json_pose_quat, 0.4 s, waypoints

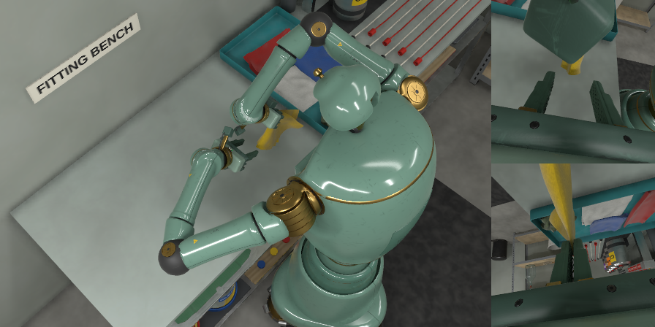R 410 -51 996, -1 -67 -74, 100 -1 0, 4. L 411 81 938, -1 -82 -57, -100 1 0, 50. Base. Camera -161 704 2330, 34 -36 -87, -72 -69 1
{"right": {"position": [0.410, -0.051, 0.996], "rotation": [0.253, 0.662, 0.656, -0.258], "gripper": 0.004}, "left": {"position": [0.411, 0.081, 0.938], "rotation": [0.329, 0.624, -0.630, 0.324], "gripper": 0.050}, "base": [0.000, 0.000, 0.000]}

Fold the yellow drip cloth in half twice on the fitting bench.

{"right": {"position": [0.409, -0.050, 0.996], "rotation": [0.253, 0.662, 0.657, -0.257], "gripper": 0.007}, "left": {"position": [0.410, 0.064, 0.926], "rotation": [0.329, 0.624, -0.629, 0.327], "gripper": 0.055}}
